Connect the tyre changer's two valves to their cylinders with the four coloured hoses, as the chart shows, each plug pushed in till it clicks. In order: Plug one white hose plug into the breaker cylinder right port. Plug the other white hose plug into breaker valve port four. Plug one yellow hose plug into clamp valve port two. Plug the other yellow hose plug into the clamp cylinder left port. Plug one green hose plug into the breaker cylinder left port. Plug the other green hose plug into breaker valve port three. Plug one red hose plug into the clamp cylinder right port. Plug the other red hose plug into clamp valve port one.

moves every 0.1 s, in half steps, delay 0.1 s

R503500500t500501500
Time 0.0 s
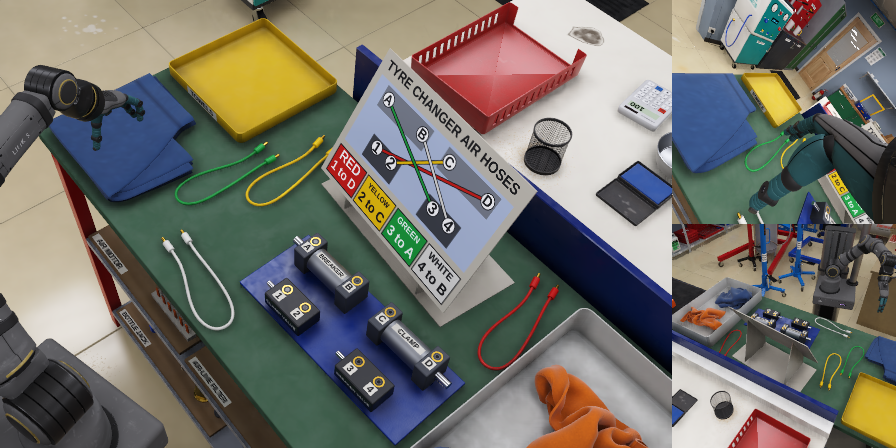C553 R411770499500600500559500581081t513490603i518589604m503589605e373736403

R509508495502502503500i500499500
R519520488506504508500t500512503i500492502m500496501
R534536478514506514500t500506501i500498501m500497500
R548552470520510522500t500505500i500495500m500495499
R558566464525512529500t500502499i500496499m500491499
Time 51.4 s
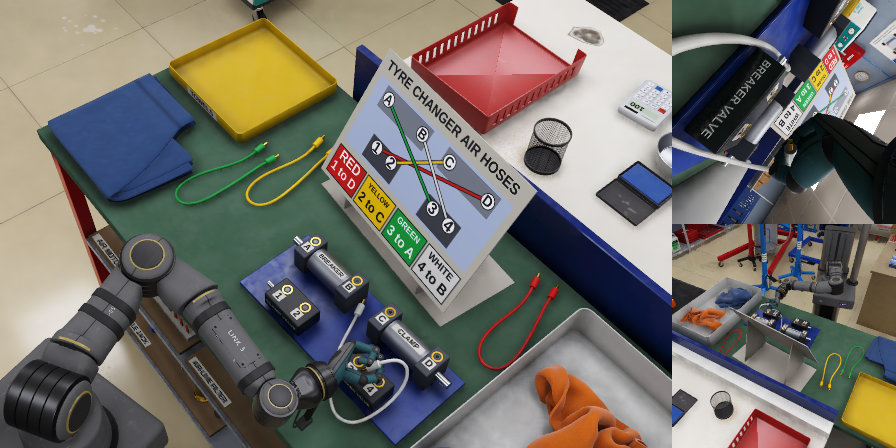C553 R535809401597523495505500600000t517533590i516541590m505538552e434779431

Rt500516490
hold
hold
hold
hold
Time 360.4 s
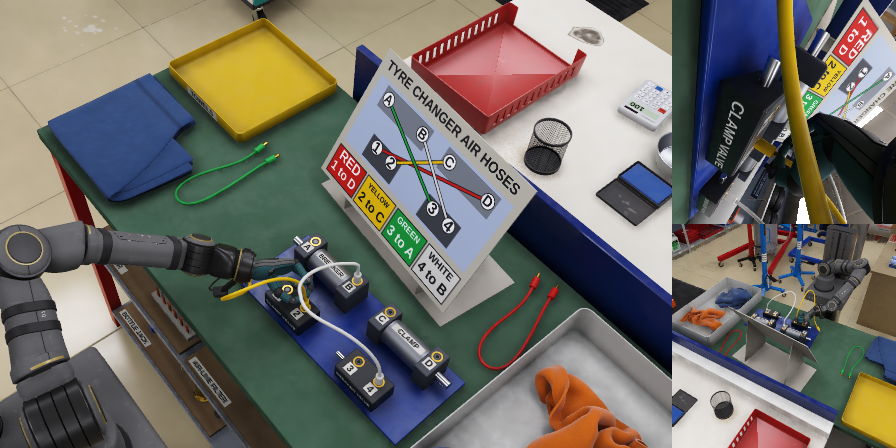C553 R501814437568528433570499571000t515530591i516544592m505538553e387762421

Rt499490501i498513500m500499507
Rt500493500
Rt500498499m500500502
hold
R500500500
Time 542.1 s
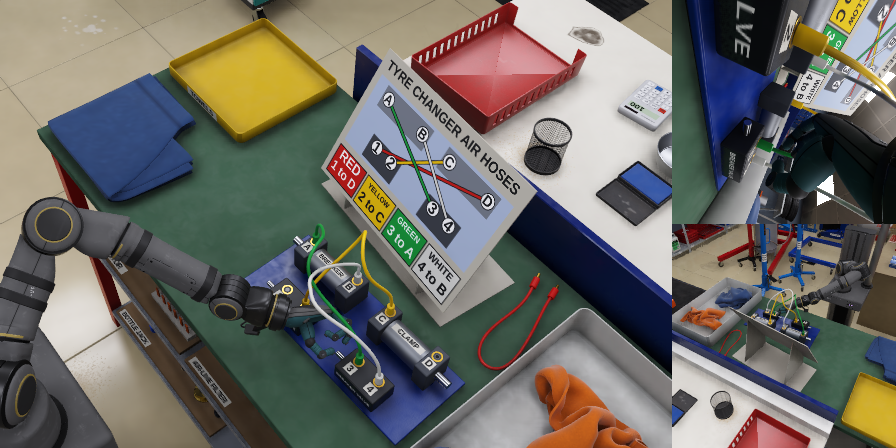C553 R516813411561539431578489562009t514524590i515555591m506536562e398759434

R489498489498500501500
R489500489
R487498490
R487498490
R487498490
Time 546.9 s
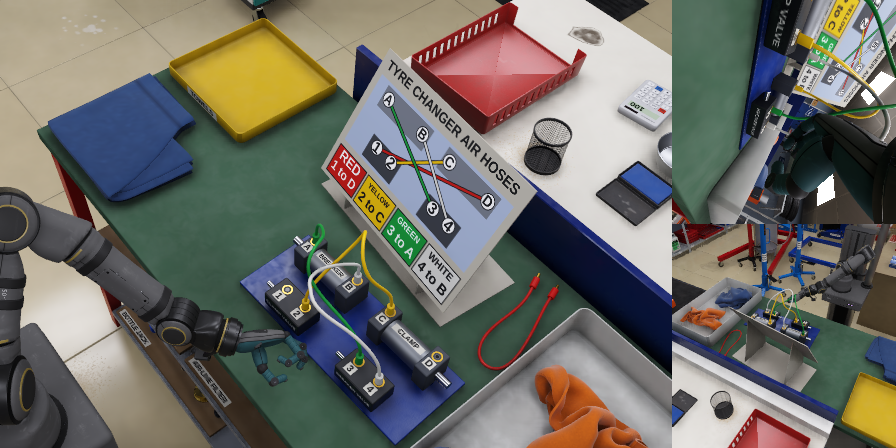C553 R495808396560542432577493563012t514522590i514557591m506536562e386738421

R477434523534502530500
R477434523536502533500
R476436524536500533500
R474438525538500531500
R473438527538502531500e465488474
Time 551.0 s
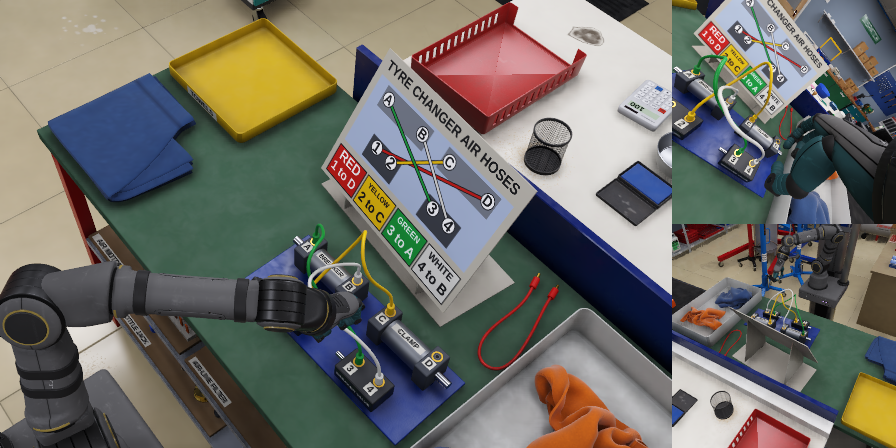C553 R515771395500600500582500557012t514522590i514557591m506536562e417724375

B519444500
B516451500
B513460500
B510470501
B507481501
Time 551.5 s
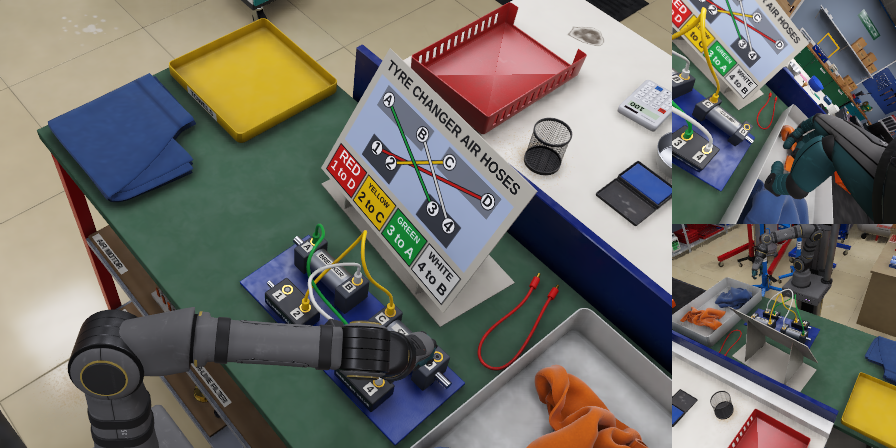C553 R540771380500600500582501557012t514522590i514557591m506536562e442724360

hold
hold
hold
hold
hold
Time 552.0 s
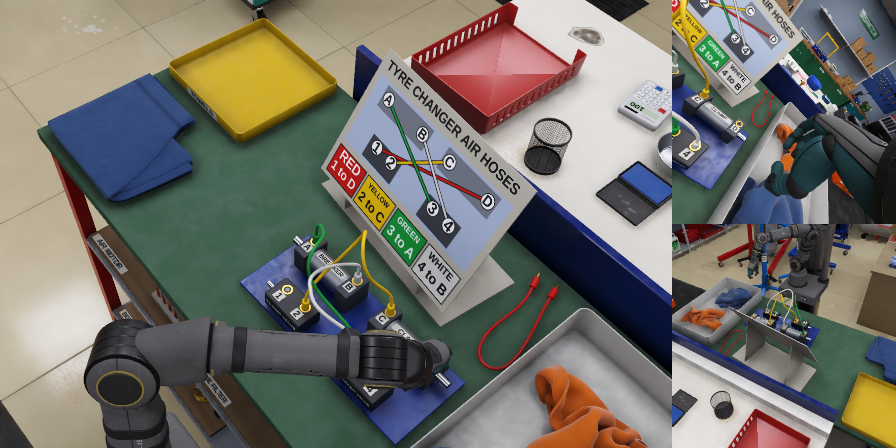C553 R544771378500600500582500557012t514522590i514557591m506536562e446724357

hold
hold
R511508511
R524516527500502500500
R542532546499504498500e540502509
R556542561e552514533
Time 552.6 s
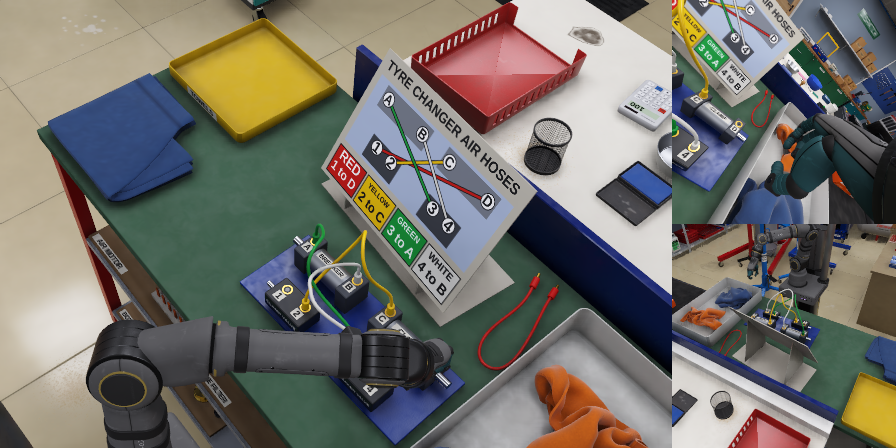C553 R546773380500600499583501556012t514522590i514557591m506536562e449724357

R563554570498504497500
R567560572499506498500
R569566571499506498500
R569568568499506498500
R568572566499506498500
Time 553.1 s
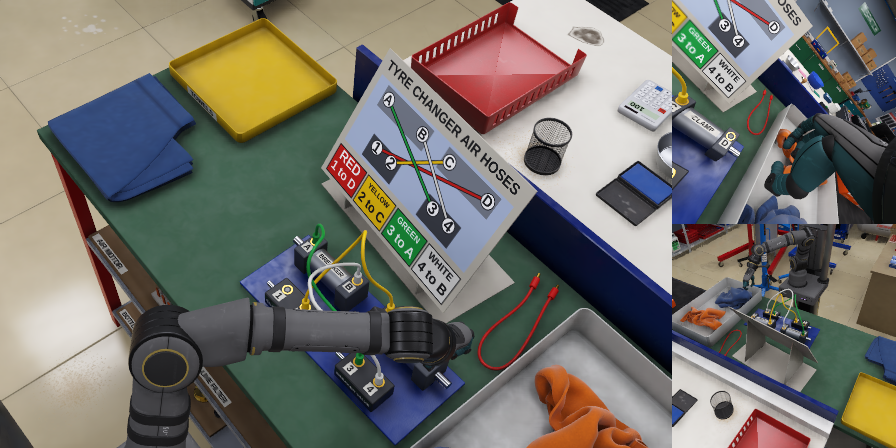C553 R556781391500600498584501554012t514522590i514557591m506536562e458729366

R565574563e563558554
R566576560
R566576558
R566580558
R564584559
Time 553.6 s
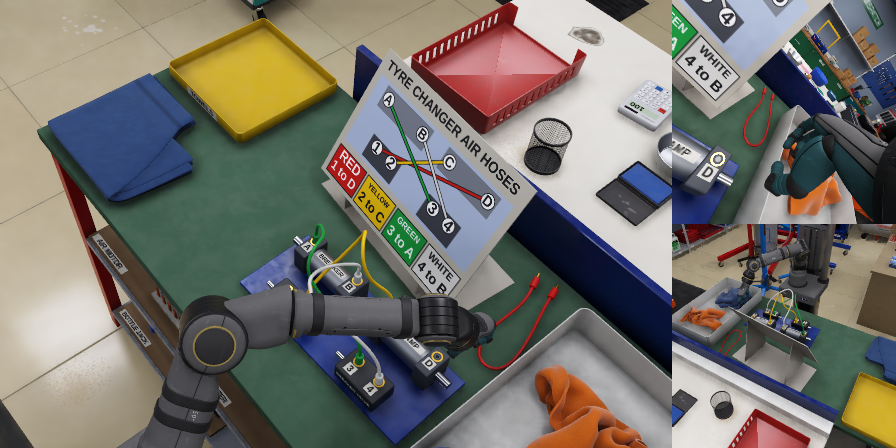C553 R569795403501600496586501552012t514522590i514557591m506536562e470740377

R561592554
R553598547e555588531
R541606539
R530608528
R519596521
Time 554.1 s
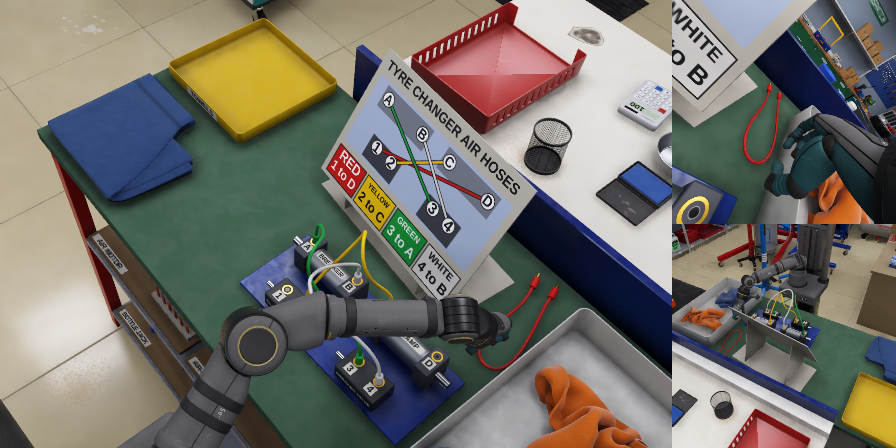C553 R580813413500600497586501551012t514522590i514557591m506536562e482756383

R511578511
R506550508
R502526503
hold
hold
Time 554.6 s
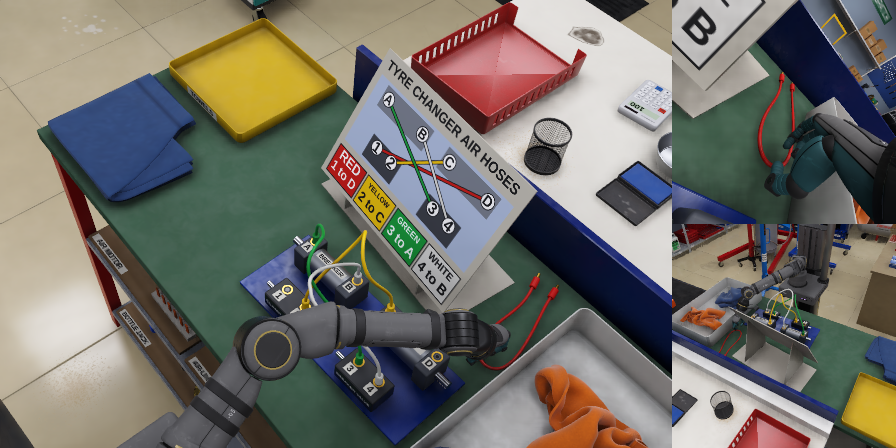C553 R582827416501600497586501552012t514522590i514557591m506536562e486764385

hold
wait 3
R499496498
hold
hold
hold
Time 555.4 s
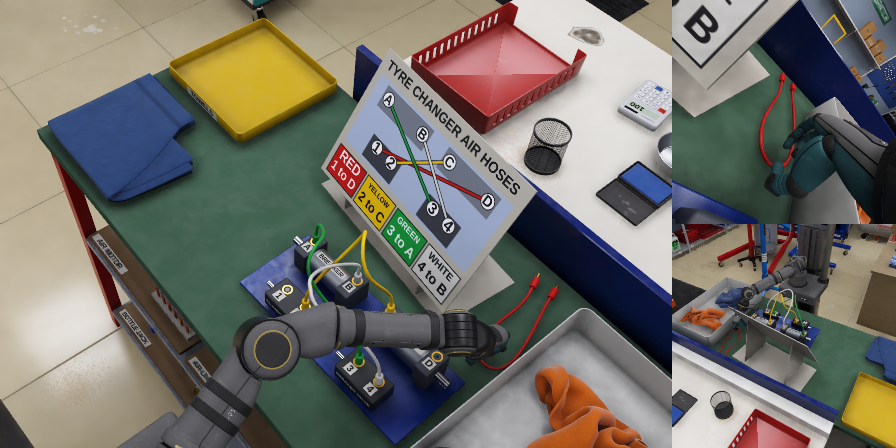C553 R582827416501600497586501552012t514522590i514557591m506536562e485764385

hold
R502502499t500501500i500499500
R502506499t500503499i500497499m500500499
R502510499t500501500i500499500m499500500
R502514499t500503499i500498499m500500499
R502514499t500501501i500499501m500500501
R502516499t500500501i500499500
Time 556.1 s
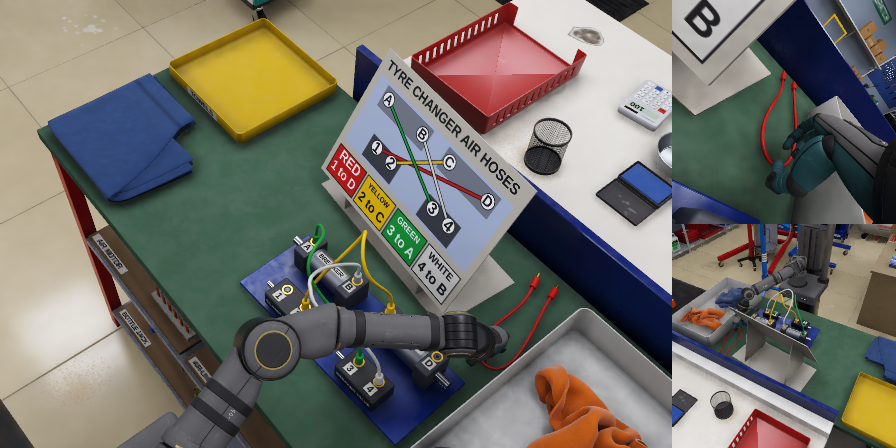C553 R582828416501600497586501552009t514524590i515555591m505536562e486765385

R502516499t500502499i500497499m500500499
R502516499t500500499i500499500m500501500
R502516499t500502499i500497499m500500499
R502516499t500499501i500501501m500500501
R500514500
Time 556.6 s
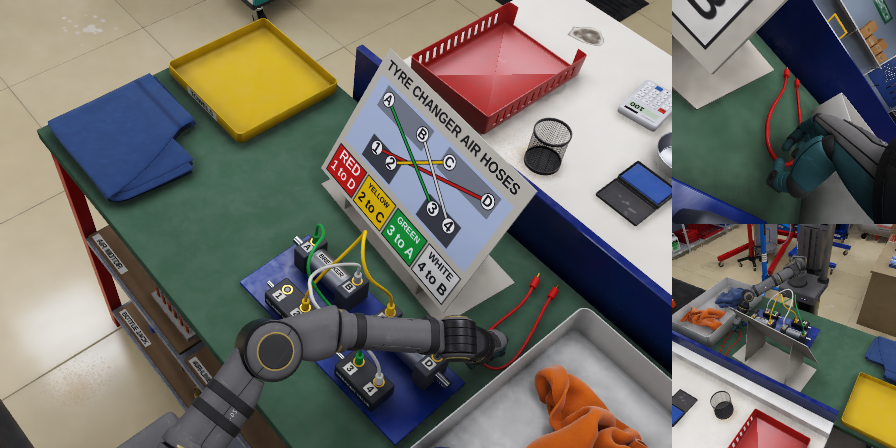C553 R582832416501600497586501552006t514526590i515553591m505536561e486766385

R500514500499500498500
R499512498
R500510497
hold
R502504499
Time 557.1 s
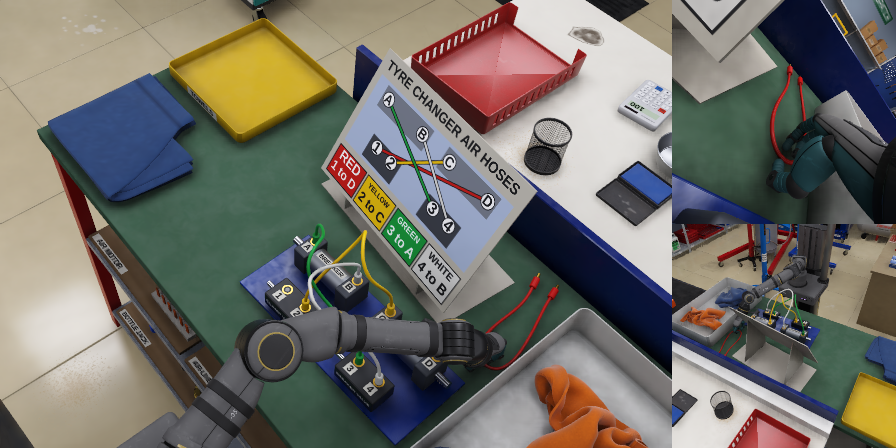C553 R582834416502600497586500552008t514525591i515554592m505536562e486768386

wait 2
Rt500501500i499499501
Rt500505500i500496501
hold
Ri500495500
R499500498t500502500i500495500
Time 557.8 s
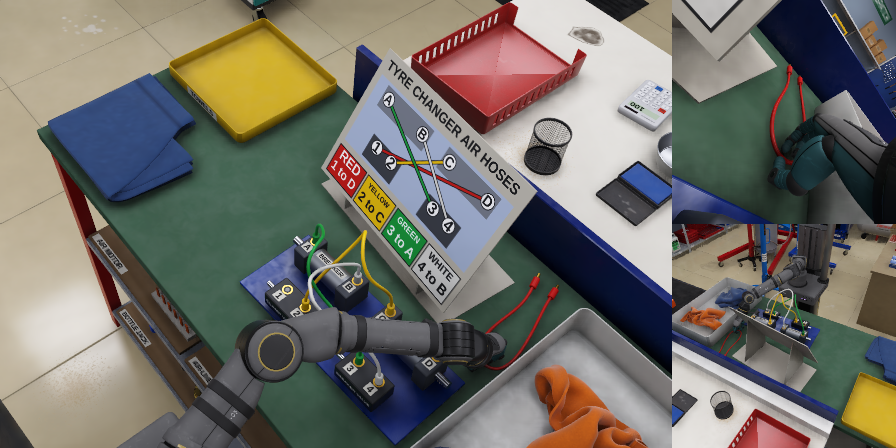C553 R583834416502600497586500552002t514529591i515550591m505536562e486768386

Rt500502500i500495500
Rt500502500i500496501
Rt500503500i500496500
R502502499t500504499i501495499
Rt500505499i501495499
Rt500502498i500498499
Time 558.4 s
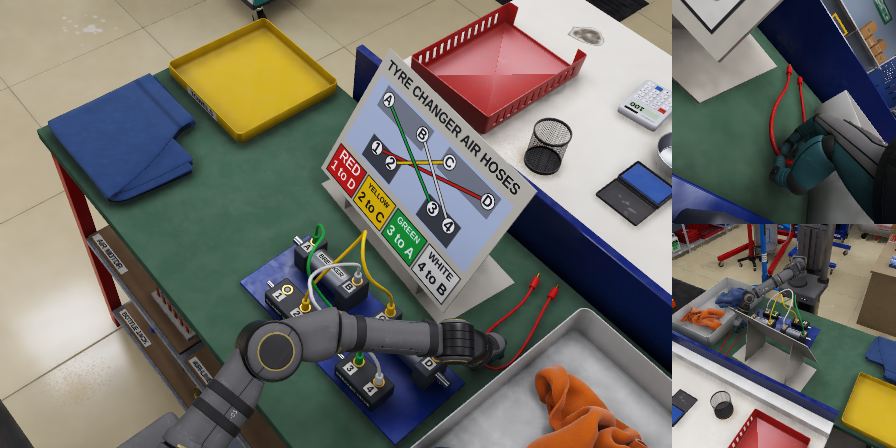C553 R583834416502600497586500552000t514530592i516545592m505536562e486768386

Rt501505497i501496497m500500499
Rt501507496i501493496m500500497
hold
Rm500500497
R502500499m500500497
R502496499
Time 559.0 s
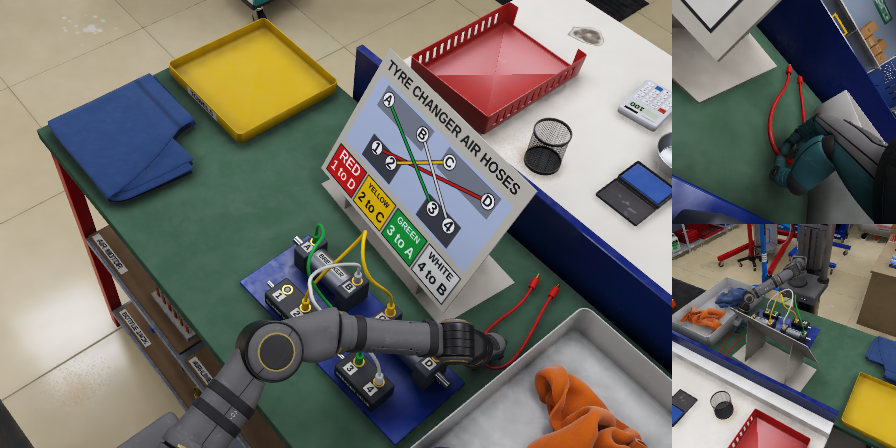C553 R583834416502600497586500552000t514530591i516545592m506536559e486768386

R502492499t501508496m500500497
R500486500
R500478500m500500497
R500472500
R500466500m500501498
